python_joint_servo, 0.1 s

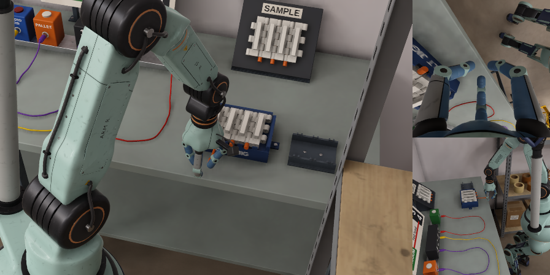R joints -17 9 129 -4 33 -146, 323 107 52, 0 1 -100, -97 23 0, 28, tips 0 -22 146, 19 11 146, -19 11 147. Torso joints 237. Base. Camera -173 -670 1054, 39 60 -70, 86 -51 4
arm.servo_j([-0.300, 0.159, 2.253, -0.075, 0.569, -2.549])
arm.gripper.move(0.028)
arm.move_thumb(0.000, -0.022, 0.146)
arm.move_index(0.019, 0.011, 0.146)
arm.move_middle(-0.019, 0.011, 0.147)
torso.move(0.237)
base.move(0.000, 0.000, 0.000)

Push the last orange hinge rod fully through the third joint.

arm.servo_j([-0.325, 0.192, 2.197, -0.080, 0.592, -2.528])
arm.move_index(0.019, 0.011, 0.147)
